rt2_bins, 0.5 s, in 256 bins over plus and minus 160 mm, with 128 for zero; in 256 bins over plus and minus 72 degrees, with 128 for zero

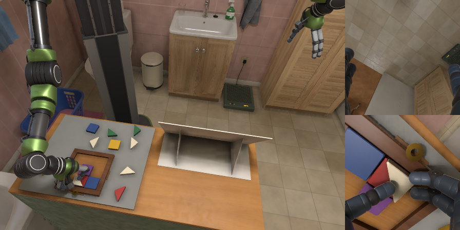R 626 -284 36, -1 2 -100, 25 -97 -2, 17, tips 0 -18 129, 12 17 131, -12 17 131. L 546 752 415, 10 11 -99, -99 0 -10, 126, tips 0 75 145, 12 -74 147, -12 -74 147. Base. Camera 1108 -77 897, -60 26 -75, 36 93 3

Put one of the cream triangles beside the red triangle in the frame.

0 128 128 128 128 128 128 250 128 120 133 128 134 131 128 134 132 128 128 128 128 128 128 0 128 128 128 128 128 128 128 128 128 128 128 128
